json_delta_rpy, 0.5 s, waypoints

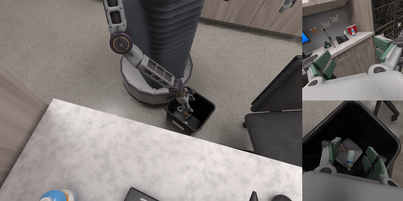R 469 -12 350, 36 39 -85, 74 -68 0, 72. L 475 120 1070, 26 -96 -7, -96 -26 -3, 112. Camera 787 -483 1458, -38 21 -90, 48 88 0

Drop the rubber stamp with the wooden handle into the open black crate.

{"right": {"position": {"x": -0.4, "y": 2.3, "z": 81.5}, "rotation": {"roll": 0.1, "pitch": -0.1, "yaw": 0.0}}, "left": {"rotation": {"roll": 0.1, "pitch": 0.0, "yaw": 0.0}}}
